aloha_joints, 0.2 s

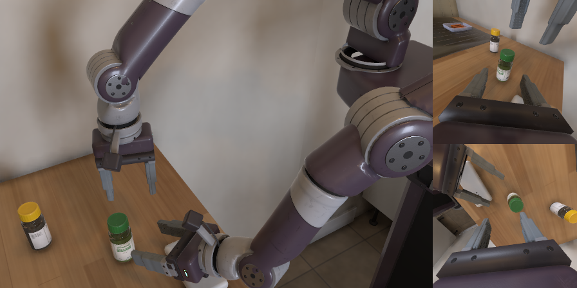R joints 5 54 9 69 0 47 103, 569 -231 169, 1 -1 -100, 95 -30 1, 63. L joints -24 70 40 45 137 53 17, 564 -166 84, 50 -81 -30, -85 -52 0, 70. Torso joints 907. Camera 711 320 674, -40 -69 -60, -86 51 -1
[-0.416, 1.230, 0.698, 0.792, 2.398, 0.931, 0.291, 0.75, 0.079, 0.948, 0.163, 1.211, -0.008, 0.812, 1.804, 0.67, 0.907]

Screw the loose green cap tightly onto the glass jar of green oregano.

[-0.414, 1.201, 0.832, 0.633, 2.364, 0.894, 0.339, 0.75, 0.081, 0.937, 0.167, 1.225, -0.004, 0.814, 1.799, 0.67, 0.910]
